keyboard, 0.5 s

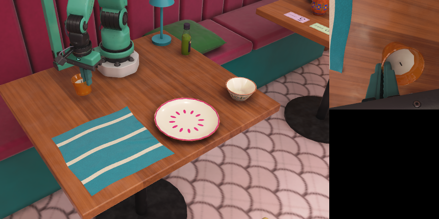R -260 730 1034, 1 100 5, -89 -1 45, 2. Camera 1578, 1 64 77, 100 -1 0

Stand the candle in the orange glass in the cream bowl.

> d104 r23 s48 i1 q1 j1 x2
